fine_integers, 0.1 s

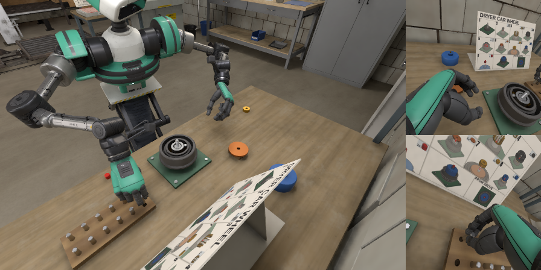R 665 -208 931, 0 0 -100, 100 -9 0, 2, tips 15 37 124, 24 52 126, 6 56 126, -9 40 60, -21 39 54. L 526 157 992, 13 -73 -67, -98 -17 0, 28, tips 15 -25 124, 24 -68 125, 6 -68 125, -10 -41 66, -22 -40 60. Base. Camera 1032 -234 1471, -61 41 -68, 56 83 0
66537,-20783,93148,23154,21192,52,152,1537,3747,12401,2379,5185,12562,613,5613,12550,-948,3992,5986,-2114,3947,5427,52572,15666,99219,18937,-15892,8468,2773,1458,-2527,12449,2361,-6789,12543,608,-6811,12515,-1008,-4051,6555,-2173,-3952,5951,0,0,0

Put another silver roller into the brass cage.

65567,-19296,97049,22785,21595,41,0,1692,4901,11957,2194,4552,12307,600,4848,12188,-952,4049,5809,-2117,4055,5225,52536,15675,99200,18936,-15892,8469,2809,1460,-2537,12449,2363,-6782,12545,576,-6731,12540,-1012,-4049,6499,-2153,-3953,5955,3,11,0
